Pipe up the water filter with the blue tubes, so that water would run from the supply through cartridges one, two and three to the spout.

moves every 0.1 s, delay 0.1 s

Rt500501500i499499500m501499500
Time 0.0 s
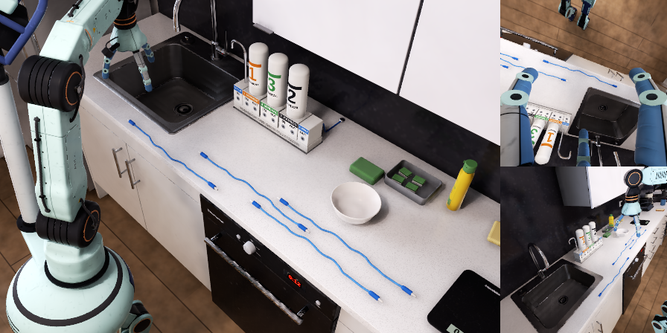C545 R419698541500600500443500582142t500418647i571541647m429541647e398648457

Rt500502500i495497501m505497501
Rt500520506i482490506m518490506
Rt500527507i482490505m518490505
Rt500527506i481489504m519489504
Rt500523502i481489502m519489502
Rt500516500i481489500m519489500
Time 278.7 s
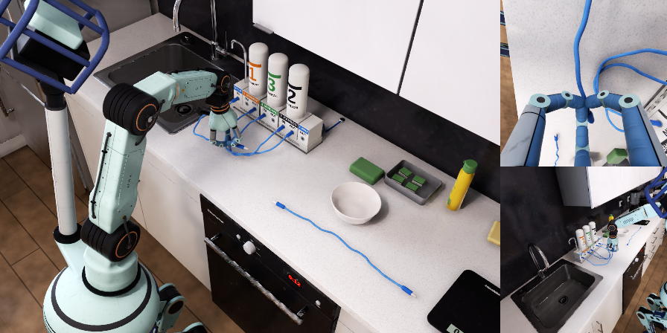C545 R483774550512599501582489556000t500493633i508507634m493501632e429683481

R515500509500484499500
R515500510500484499500
R515500511501483499500
R513502511501484499500
R512503512501484499500
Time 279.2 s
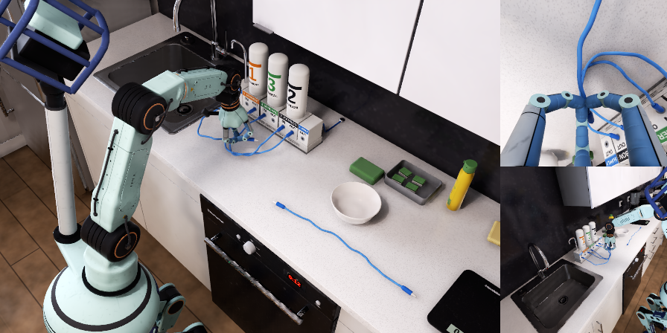C545 R490774555513599505561488578000t500493633i508507634m493501632e433686485

R511505515500484499500
R512507517500484499500
R513509518501483499500
R514509518501484499500
R515508517501487499500
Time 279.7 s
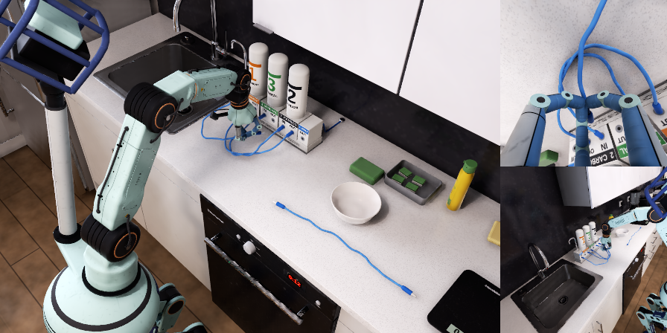C545 R497778564512599509535487593000t500493633i508507634m494501632e439691492

R516507516501490499500
R515505514
R512504512
R507502508500500500500
hold
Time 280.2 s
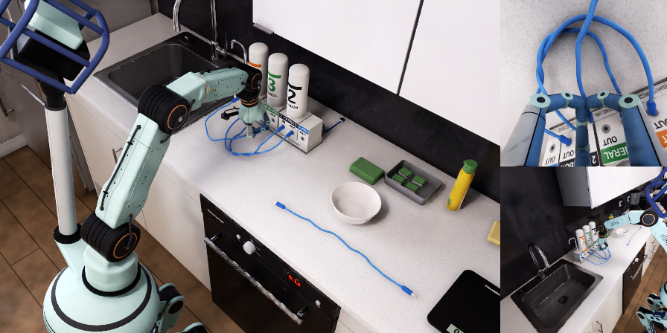C545 R504780571511599511526487596000t500493633i508507634m494501632e444697498

hold
hold
hold
R501501500501497499500
R502501501502493497500
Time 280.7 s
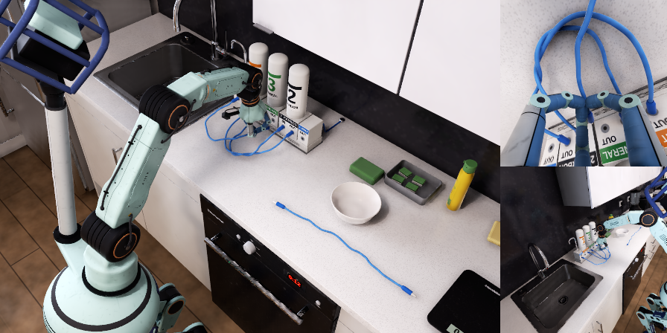C545 R504780571512599512524486596000t500493633i508507634m494501632e444697498

R502500501503492497500
R502500501503493497500
R502500502503493497500
R502500503503492497500
R503500503503492497500
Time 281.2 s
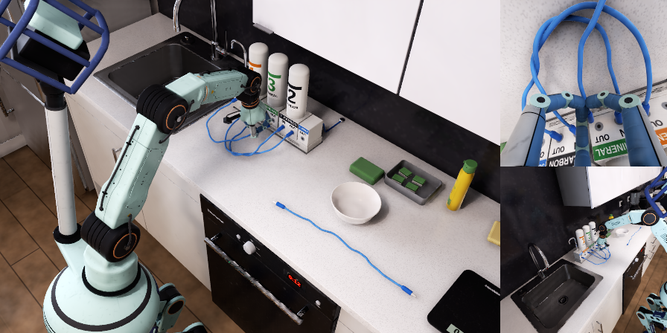C545 R506780572515597519509480597000t500493633i508507634m494500632e443695496

R503501502503493497500
R504501502503493497500
R504501503503493498500
hold
R501500501500498499500
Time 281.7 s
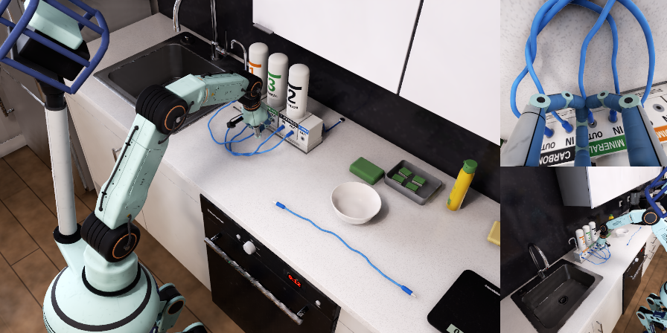C545 R507781574516595525497475597000t500493633i508507634m494500632e443695495

hold
R500500500500500500500
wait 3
R500501501
R501501502
R502501502
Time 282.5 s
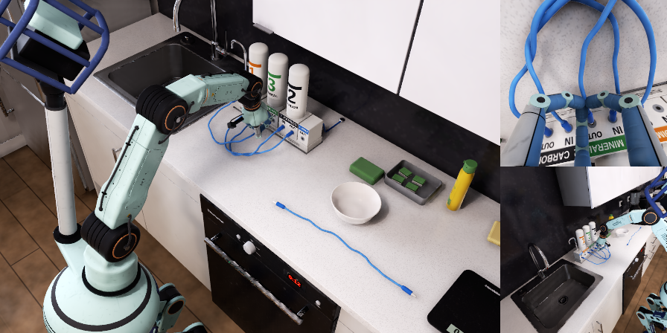C545 R508781574517595525496475597000t500493633i508507634m494500632e444695495

R502500502
R502499502
R502500502
R502501502
R503500502
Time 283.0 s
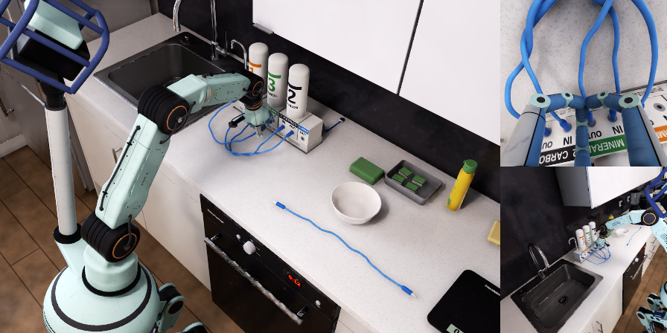C545 R509781575517595525496475597000t500493633i508507634m494500632e444696496

hold
R502500501
hold
hold
R501500501
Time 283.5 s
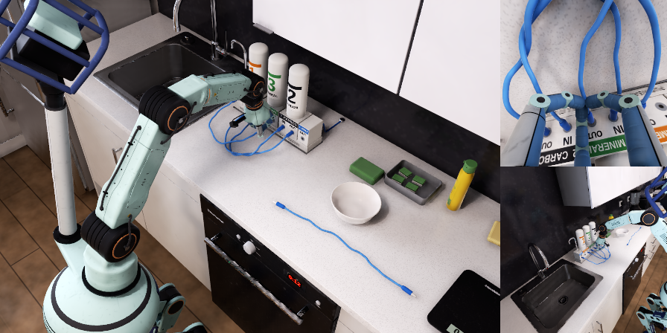C545 R509781575517595525496475597000t500493633i508507634m494500632e445696497

R501500502
R502501503
R502500504
R503500504
hold
R502500501
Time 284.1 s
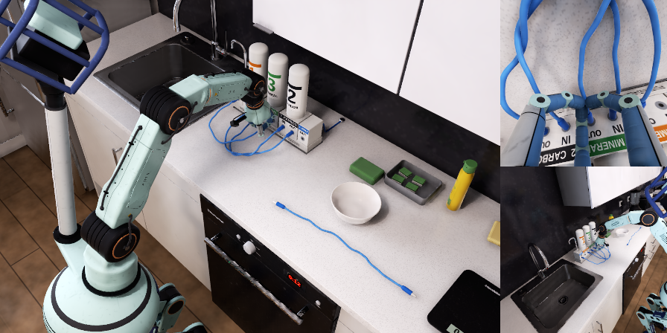C545 R510781576517595525496475597000t500493633i508507634m494500632e445697497

hold
hold
hold
R501501502501500499500
R502502503
R502502504502500499500
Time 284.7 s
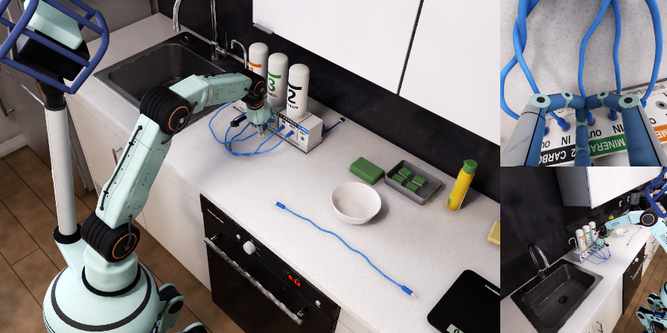C545 R510782577517595526496475597000t500493633i508507634m494500632e445697497

R503502504502500498500
R504501504
R504500505
R504500505t500511492
R504500505
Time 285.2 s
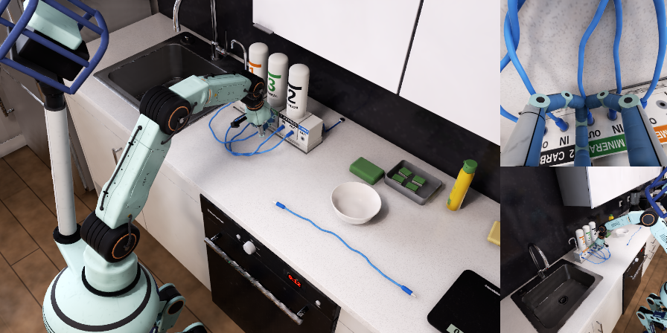C545 R511782578519594527496473596000t500493633i508506634m494500632e445697498

R504500504
hold
hold
hold
hold
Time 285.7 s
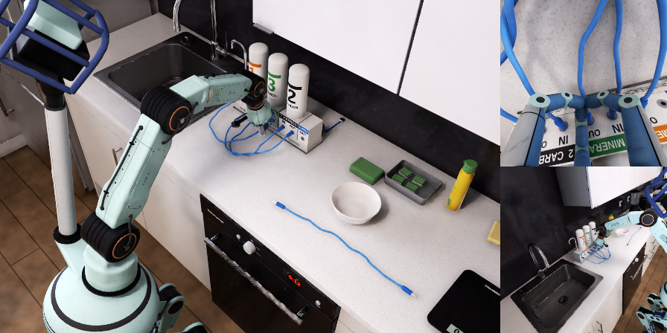C545 R511782578519594527496473596000t500493633i508506634m494500632e446697498

R501500500
R499500499
R498499498
R497499498
R497499497
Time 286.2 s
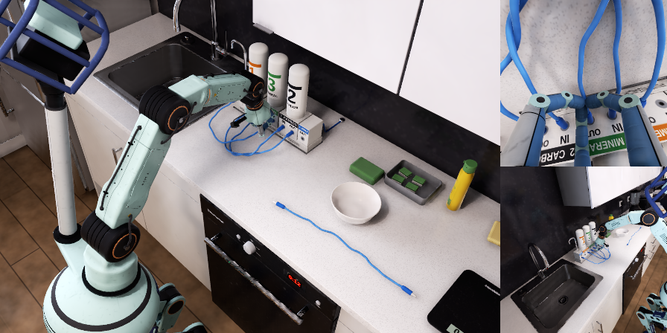C545 R510782577519594528496473596000t500493633i508507634m494500632e445696497

R497499497
R497500497
Rm514495489
hold
hold
R499500500t500508493i487489488m512496490
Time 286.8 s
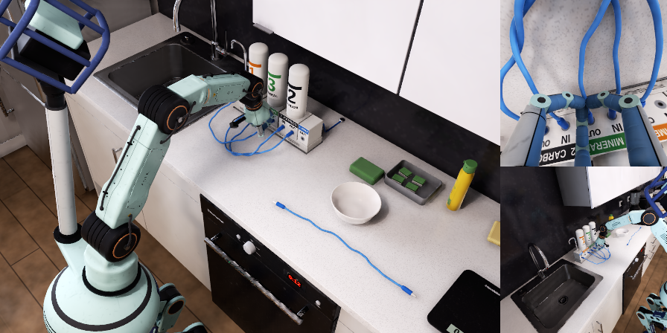C545 R510781577519594528496473596000t500494633i508507634m494501632e444696496

R501500502t500500496i495494493m503501495
R501499501t500490500i505500497m493507499
R500497499t500488500i509503499m490509501
R499494498t500487501i510503500m489510502
R497492497t500494500m493506502
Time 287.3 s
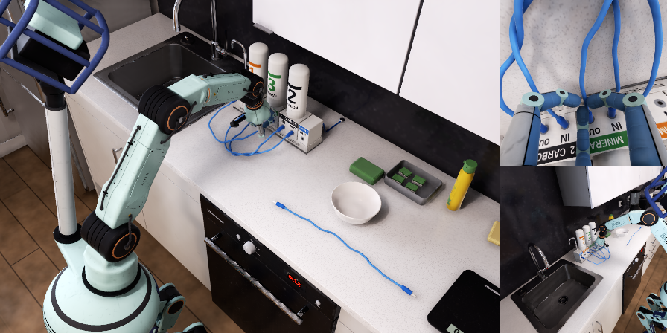C545 R510780577519594527496473596018t500482633i514509632m486508632e444696496

R494489495500499500500i502501500
R492488494500498500500t500501500m500500501
R494491495
Rm501499500
hold
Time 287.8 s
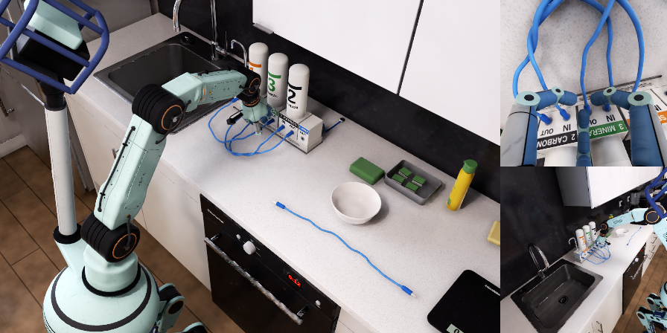C545 R507776574519594528494473596022t500481632i517510632m483510633e442693493

hold
R497497492499494501500
R495493484498489501500
R497492478497486501500
R500495476497484502500
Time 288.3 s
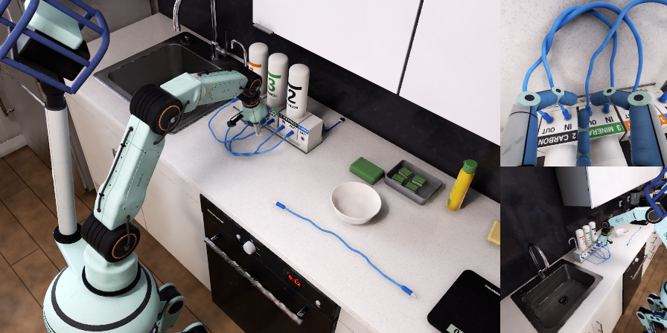C545 R506774569514595527481475595022t500481632i517510632m484509633e441691490

R503498473497483502500
R506499469497483501500
R508499467497483501500
R510499466497483501500
R511500465496483500500
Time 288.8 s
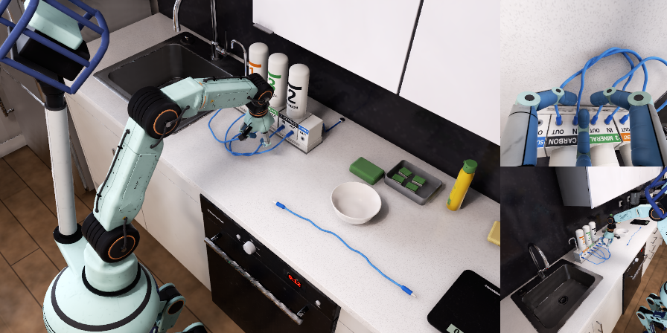C545 R509773552503597526452479585022t500481632i517510632m484509633e441689484

R511500463496483499500
R512501461496482499500
R513501460497483500500
R515502460497483500500
R517503460496483499500
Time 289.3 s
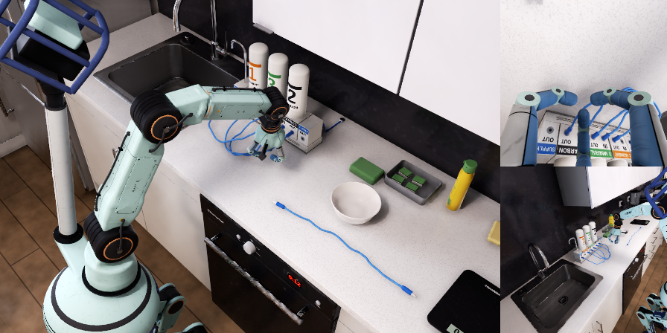C545 R515773531497598520427484567022t500481632i517510632m484509633e443688479

R518505461496483499500
R518506461496483499500
R518507461496483499500
R517508463496483499500
R516510465497483499500
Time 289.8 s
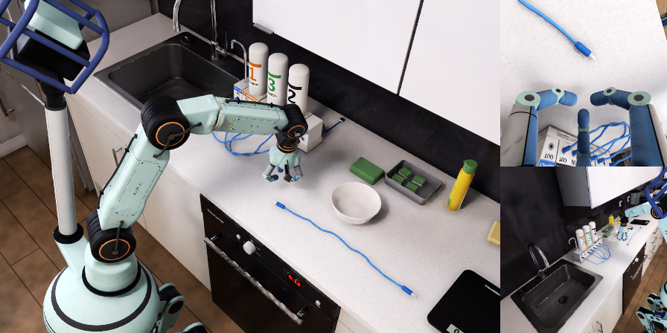C545 R524776509493599512410488541022t500481632i517510632m484509633e449690475

R516513466497483499500
R514518471497484499500
R511522476497486498500
R507520481498489498500
R504514486499493499500
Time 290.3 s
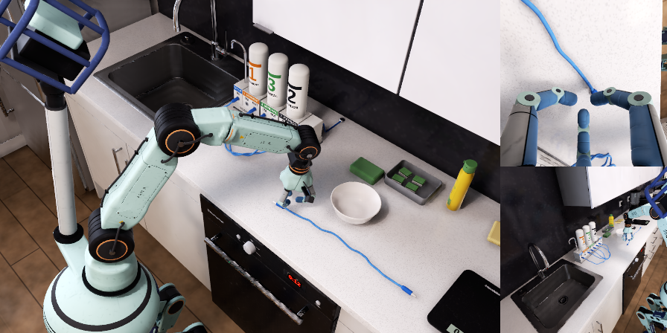C545 R531786494492600506402491515022t500481632i517510632m484509633e456694473

R502507492499496499500
hold
hold
hold
R499502500
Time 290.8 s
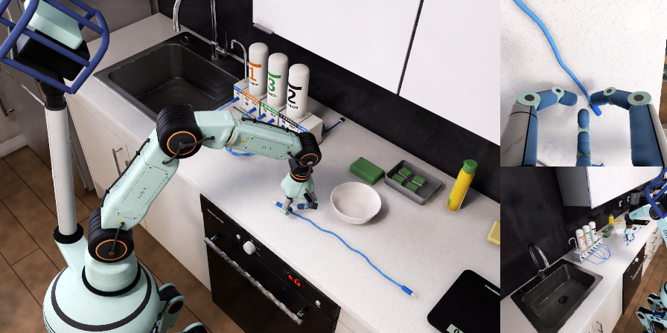C545 R531788492493600505401492512022t500481632i517510632m484509633e456694473

R499504500
R498506500
R498508499
R499509499
R499510499500501500500
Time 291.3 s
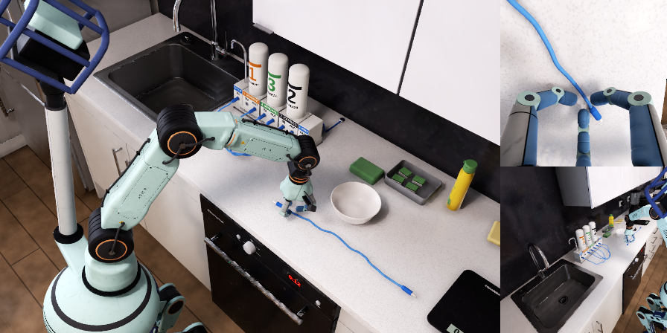C545 R530791492493600505401492512022t500481632i517510632m484509633e457694473

R499508499
R499505500
hold
hold
hold
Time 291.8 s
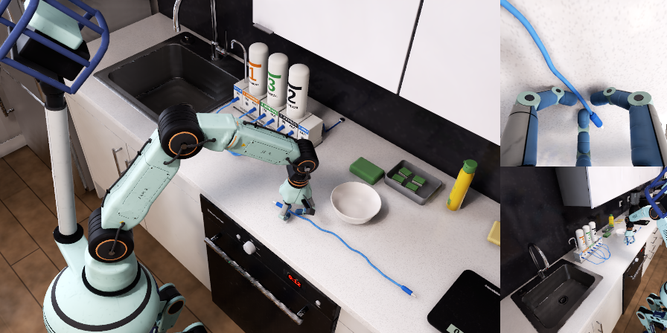C545 R530794492493600505401493513022t500481632i517510632m484509633e457695473

Rt500504501i496498501m505497500
hold
Rt500504500i496497500
Rt500504500i495497500m505497500
Rt500504500i495497500m505497500
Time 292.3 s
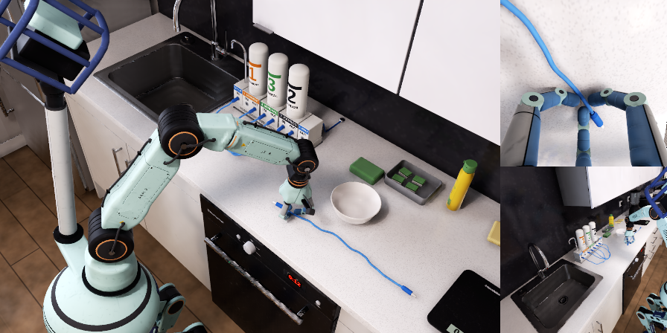C545 R530794492493600505401493513012t500486633i512507633m489506633e457695473

Rt500504500i495497500m505497500
Rt500505500i495497499m505497499
Rt500505500i494497499m506497499
Rt500505499i498499498m502499498
Rt500502498i496498497m504498497
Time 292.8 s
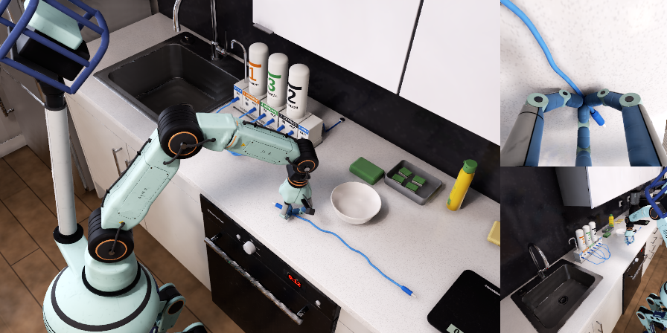C545 R530793492493600505401493513005t500490634i510506635m491505635e457694473

Rt500505496i492496494m508496494
Rm508496495
hold
hold
hold
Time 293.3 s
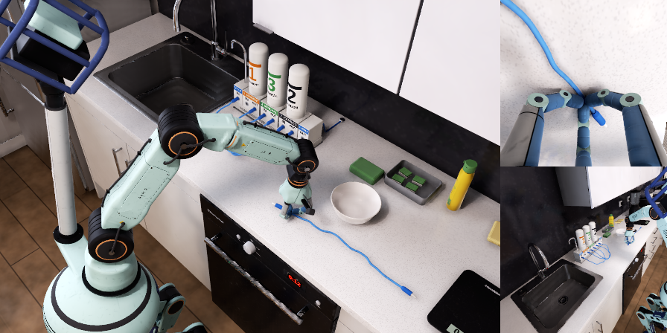C545 R530793492493600505401493513004t500491633i510506634m492504634e457695473

R500498501
R500495501
R499492502m507496495
R498491502
R497491503
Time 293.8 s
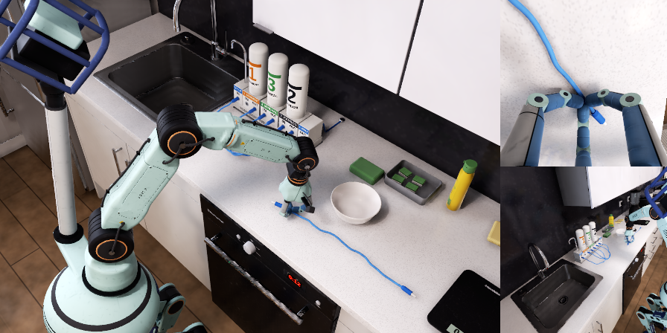C545 R529791493493600505401492513004t500491633i510506634m492504634e456694473

R497491503
R498494502
R499498501
hold
hold
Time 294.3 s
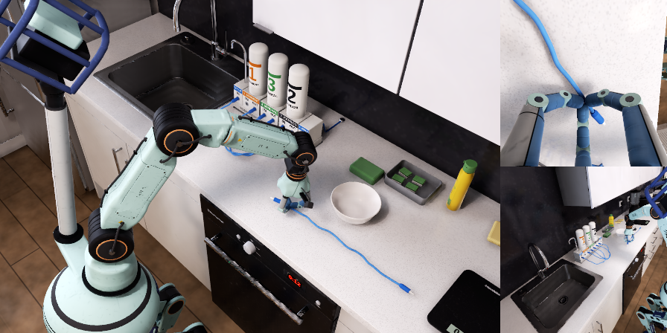C545 R529788494493600505401493512003t500491633i510506634m492503634e454693473

R496495504500501500500t500505496i491495494m508496494
R491489509500502500500t500509494i487492490m512494490
R487483515500503500500t500511492i484491487m515492487
R485480520500504500500i484491487
R483484527500506500500
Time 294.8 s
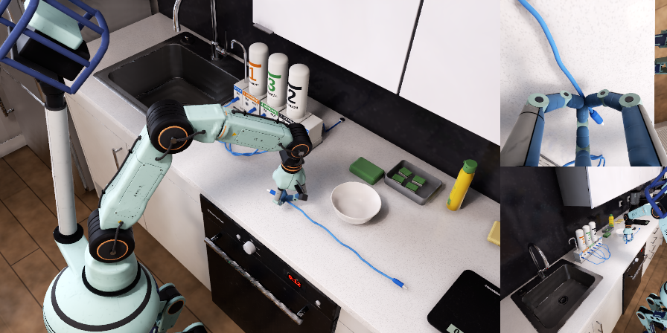C545 R524782500494600505402493517002t500492633i509506634m492502633e449690474

R482489533500508500500
R482490539500509501500
R482490542501509501500
R483489544501509500500
R484489544500509500500
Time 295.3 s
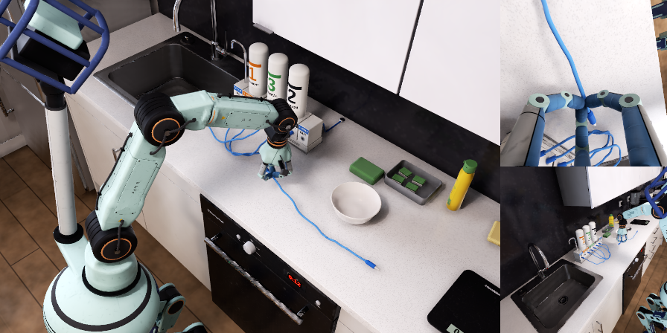C545 R514776521495600506406493533001t500493632i509506634m493500632e444688478

R485491544500509500500
R485495544501509501500
R484497541501509501500
R484498538501509500500
R482499535501512500500
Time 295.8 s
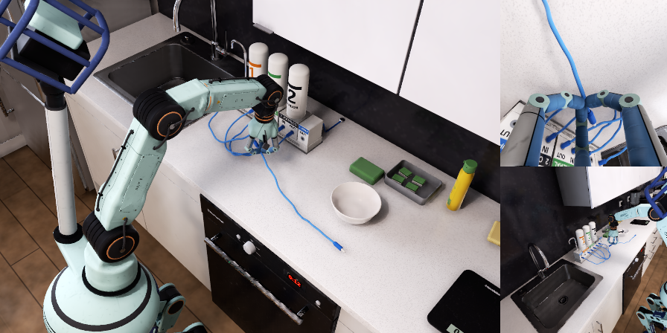C545 R506773543496600507413493548001t500493632i509506634m493500632e443690486

R481500533500515500500
R481499532500516500500
R482498532501517500500
R482499530501517501500
R482500530500517501500
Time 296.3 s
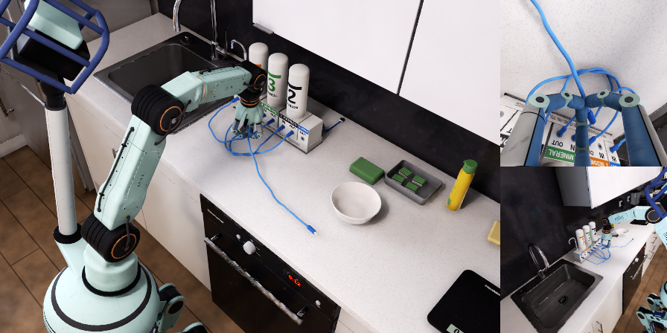C545 R496772561498600508431493572001t500493632i509506634m493500632e442692492

R483500529500517500500
R483499528501516500500
R484499525501516501500
R486499522500517500500
R488501519500517500500
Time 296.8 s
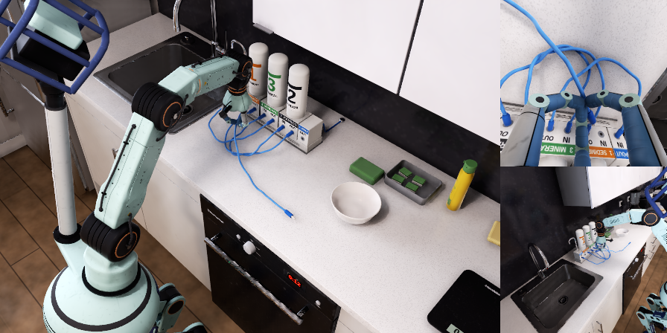C545 R488772575500600508457493590001t500493632i509506634m493500632e440695499

R489501517501516500500
R490500514501516500500
R491501513500517501500
R491501512500517501500
R491501511500516500500
